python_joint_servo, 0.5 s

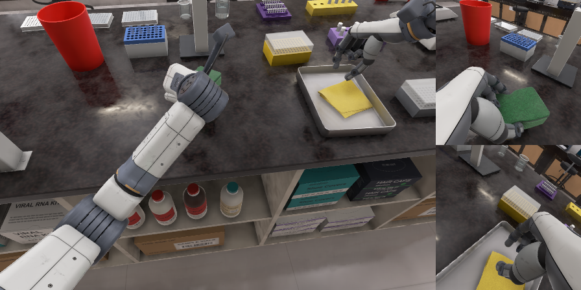R joints 67 57 -41 60 -92 74 162, 553 -363 99, -1 21 -98, 96 29 5, 15, tips 15 26 124, 15 68 125, 6 44 74, -10 40 66, -21 40 60. L joints 44 -1 -46 92 -18 -90 108, 578 -23 71, 58 -39 -71, -61 -79 -7, 30, tips 15 -15 125, 14 -77 125, 6 -44 72, -10 -41 64, -21 -40 58. Torso joints 517. Camera 113 -10 440, 60 -8 -80, -13 -99 0
right.servo_j([1.172, 0.990, -0.722, 1.051, -1.605, 1.296, 2.820])
right.gripper.move(0.015)
right.move_thumb(0.015, 0.026, 0.124)
right.move_index(0.015, 0.068, 0.125)
right.move_middle(0.006, 0.044, 0.074)
right.move_ring(-0.010, 0.040, 0.066)
right.move_little(-0.021, 0.040, 0.060)
left.servo_j([0.763, -0.026, -0.799, 1.601, -0.307, -1.573, 1.882])
left.gripper.move(0.030)
left.move_thumb(0.015, -0.015, 0.125)
left.move_index(0.014, -0.077, 0.125)
left.move_middle(0.006, -0.044, 0.072)
left.move_ring(-0.010, -0.041, 0.064)
left.move_little(-0.021, -0.040, 0.058)
torso.move(0.517)

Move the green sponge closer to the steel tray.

right.servo_j([1.169, 1.005, -0.736, 1.110, -1.589, 1.361, 2.830])
right.move_thumb(0.015, 0.025, 0.124)
right.move_little(-0.021, 0.040, 0.059)
left.servo_j([0.709, 0.002, -0.926, 1.577, -0.327, -1.518, 2.018])
left.gripper.move(0.015)
left.move_thumb(0.015, -0.020, 0.124)
left.move_index(0.015, -0.072, 0.126)
left.move_middle(0.006, -0.044, 0.073)
left.move_little(-0.021, -0.040, 0.057)
